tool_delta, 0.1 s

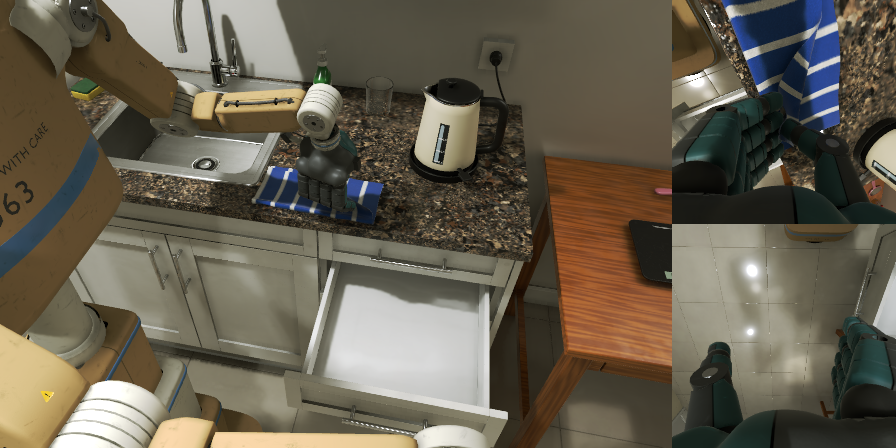R 103 752 168, 0 100 0, 20 0 98, 156, tips 0 -96 181, 43 93 184, 14 93 184, -14 93 184, -43 93 184. L 2 803 908, 12 97 21, 48 -24 84, 0, tips 0 8 179, 43 -12 183, 14 -12 183, -14 -12 183, -43 -12 183. Camera 1784, 0 71 71, 100 0 0

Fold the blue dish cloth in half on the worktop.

R500500500500500500500 L495526494506496518500t500484491i500507497m500507497r500507497l500507497
